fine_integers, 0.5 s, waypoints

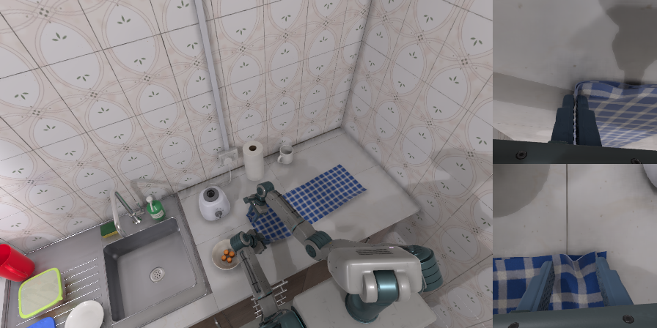R 691 43 885, -3 42 -91, 100 7 0, 44. L 530 35 886, 5 -65 -76, 100 7 0, 2. Camera -10 277 2236, 60 -20 -77, -41 -91 -8
69135,4281,88534,-19001,-20426,-4203,4368,53020,3489,88635,17323,18625,-6488,235

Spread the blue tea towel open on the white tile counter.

70543,4347,88513,-19017,-20435,-4222,5039,53000,3476,88577,17327,18627,-6487,415
